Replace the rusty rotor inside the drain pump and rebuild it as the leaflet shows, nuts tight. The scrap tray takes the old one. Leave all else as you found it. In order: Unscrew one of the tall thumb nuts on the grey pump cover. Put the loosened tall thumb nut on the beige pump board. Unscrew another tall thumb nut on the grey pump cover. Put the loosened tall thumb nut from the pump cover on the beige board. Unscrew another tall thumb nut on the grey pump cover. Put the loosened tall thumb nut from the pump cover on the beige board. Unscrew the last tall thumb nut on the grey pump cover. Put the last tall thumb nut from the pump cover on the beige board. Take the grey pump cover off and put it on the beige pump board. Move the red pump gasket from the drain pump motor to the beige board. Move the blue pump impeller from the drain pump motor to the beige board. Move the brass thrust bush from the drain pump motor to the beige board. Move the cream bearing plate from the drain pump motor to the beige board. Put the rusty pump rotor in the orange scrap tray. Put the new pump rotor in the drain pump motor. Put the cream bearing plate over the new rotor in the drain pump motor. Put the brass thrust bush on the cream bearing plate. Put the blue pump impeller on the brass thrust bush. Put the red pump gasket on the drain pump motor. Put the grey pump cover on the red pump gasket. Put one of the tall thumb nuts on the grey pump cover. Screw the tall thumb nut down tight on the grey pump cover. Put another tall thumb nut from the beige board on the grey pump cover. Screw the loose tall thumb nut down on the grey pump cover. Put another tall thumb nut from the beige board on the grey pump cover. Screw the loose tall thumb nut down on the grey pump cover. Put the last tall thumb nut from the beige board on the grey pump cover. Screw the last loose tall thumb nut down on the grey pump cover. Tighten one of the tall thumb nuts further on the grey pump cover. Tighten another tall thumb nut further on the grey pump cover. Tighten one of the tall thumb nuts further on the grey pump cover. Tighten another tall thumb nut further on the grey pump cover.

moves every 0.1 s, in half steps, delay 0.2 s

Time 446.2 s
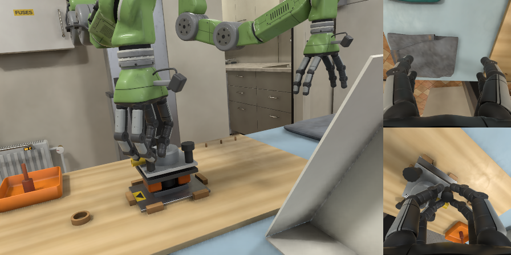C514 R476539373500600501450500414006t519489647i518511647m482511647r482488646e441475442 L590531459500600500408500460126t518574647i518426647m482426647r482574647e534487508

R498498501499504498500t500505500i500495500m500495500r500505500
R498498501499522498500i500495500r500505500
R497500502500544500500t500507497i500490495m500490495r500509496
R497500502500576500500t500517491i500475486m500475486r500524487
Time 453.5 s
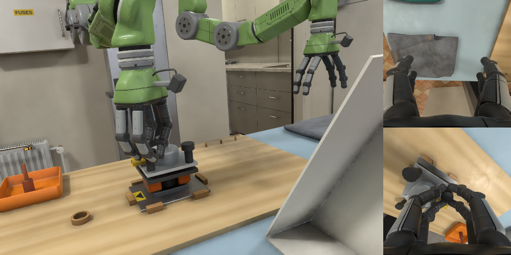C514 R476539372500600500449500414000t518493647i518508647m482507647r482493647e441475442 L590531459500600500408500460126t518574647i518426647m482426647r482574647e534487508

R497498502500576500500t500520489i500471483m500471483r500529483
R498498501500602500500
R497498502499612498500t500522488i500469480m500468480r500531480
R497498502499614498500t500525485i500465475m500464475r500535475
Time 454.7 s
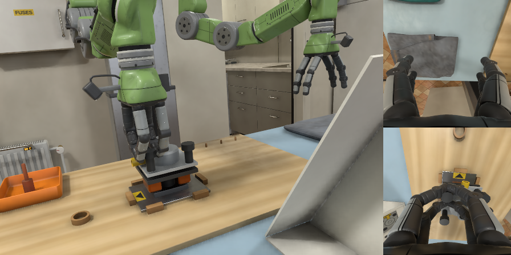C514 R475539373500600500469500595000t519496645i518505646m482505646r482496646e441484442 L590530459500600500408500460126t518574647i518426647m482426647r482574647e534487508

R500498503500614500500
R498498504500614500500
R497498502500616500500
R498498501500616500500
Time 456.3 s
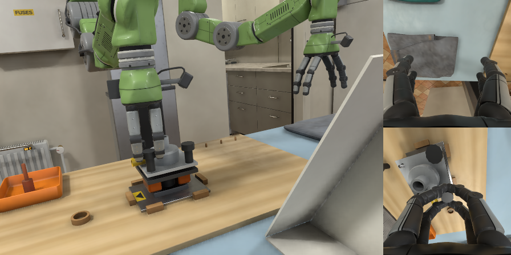C514 R476539373499600500493500400000t519496645i518505646m482505646r482496645e442492441 L590531459500600500408500460126t518574647i518426647m482426647r482574647e534487509

R498498504499504498500t499530478i500457464m500457464r500542464
Rt499525484i500463473m500463473r500536474
Rt499527483i500462471m500461471r500538472
R498498501500498500500t500528481i500460469m500460469r500539469
R498498501500492500500t500520487i500469479m500469479r500530479
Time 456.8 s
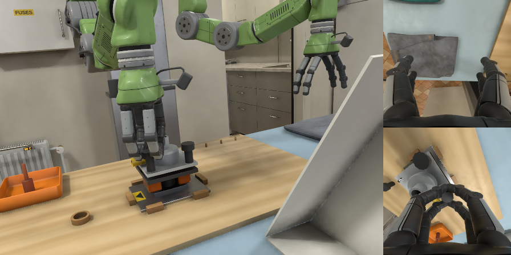C514 R476539373500600500489500401000t518496645i518505646m482505646r482496646e442492441 L590531459500600500408500460126t518574647i518426647m482426647r482574647e534487509

R497498502500478500500t500504497i500490494m500490494r500509494
R497494502500440500500t500493501i500506500m500506500r500493500
R498490501500404500500t500492502i500508501m500508501r500491501
R498488501500386500500t500493501r500493501
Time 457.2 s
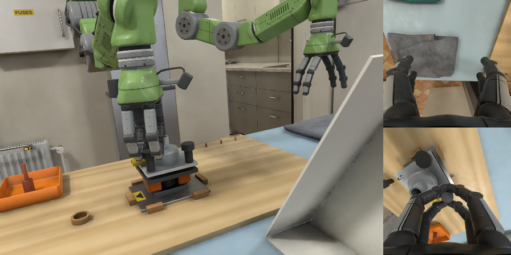C514 R476539373500600500503500400000t519494645i518505646m482506646r482495646e442492441 L590530459500600500408500460126t518574647i518426647m482426647r482574647e534487509

R498488504500384500500i500505501
R498492504500384500500m500502500
R498496501500382500500
R498500501500382500500
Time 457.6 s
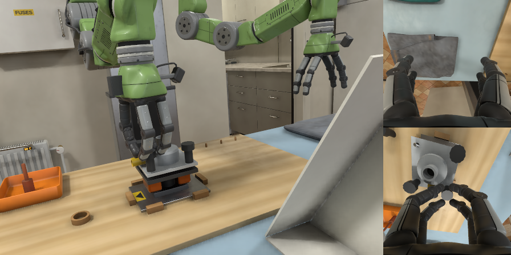C514 R476537373500600500577500436010t519487646i518513647m482513647r482487646e442490441 L590530459500600500408500460126t518574647i518426647m482426647r482574647e534487509

R498498501500384500500
R498498501500384500500
R497498502500384500500
R497498502500384500500
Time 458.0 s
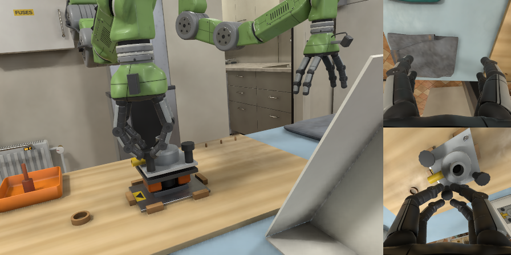C514 R476537373500600500598500520011t519487646i518513647m482513646r482487646e442488441 L590531459500600500408500460126t518574647i518426647m482426647r482574647e534487508

R498498501500382500500
R498500501500382500500
R500498503500384500500
R497498502500384500500
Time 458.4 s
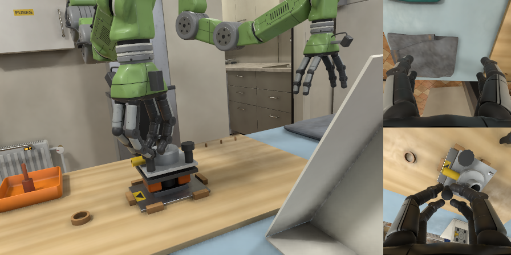C514 R475537373500600500545500589011t519487646i518513647m482513646r482487646e442486441 L590530459500600500408500460126t518574647i518426647m482426647r482574647e534487508

R497498502500382500500
R498498501499384498500
R498498501499384498500
R498498501500382500500
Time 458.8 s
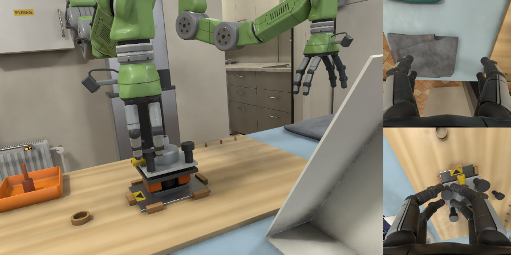C514 R475537373500600500459500591011t519487646i518513647m482513646r482487646e441483441 L590531459500600500408500460126t518574647i518426647m482426647r482574647e534487508

R500498503500382500500
R498498501499384498500
R497500502499384498500
R497504502500384500500
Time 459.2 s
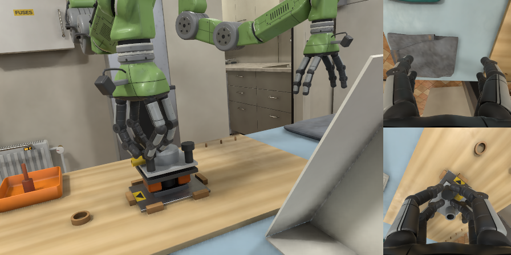C514 R476537372500600500403500525011t519487646i518513647m482513646r482487646e441480442 L590531459500600500408500460126t518574647i518426647m482426647r482574647e534487508

R497508502500384500500
R498508501500384500500
R498508501500392500500
R500506503499432498500
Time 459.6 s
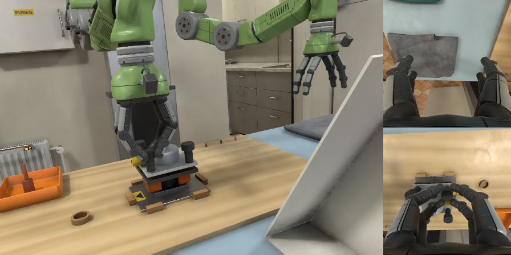C514 R476538372500600500419500441011t519487646i518513647m482513646r482487646e441478442 L590530459500600500408500460126t518574647i518426647m482426647r482574647e534487508

R500500503499476498500
hold
hold
Rt500502500i500497500m500498500r500502500
